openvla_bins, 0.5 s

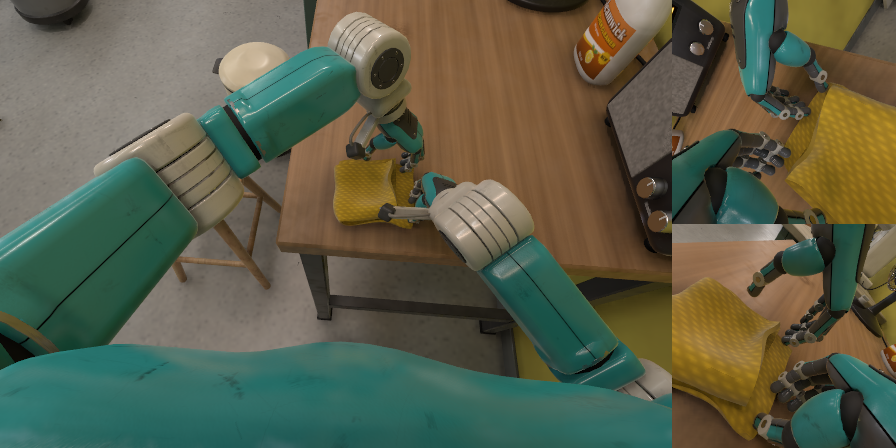R 105 -21 444, -20 36 91, 23 -89 40, 17, tips 10 18 82, 14 44 83, 2 45 83, -8 44 81, -18 46 72. L 69 -85 450, -25 32 91, -96 -21 -19, 43, tips 10 -4 82, 14 -57 83, 3 -57 83, -8 -57 80, -19 -58 72. Camera 415, 0 -41 -91

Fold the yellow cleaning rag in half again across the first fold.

128 130 133 128 128 128 71 128 128 128 128 128 128 128 128 128 128 128 128 128 128 128 126 131 133 128 128 128 172 128 128 128 128 128 128 128 128 128 128 128 128 128 128 128
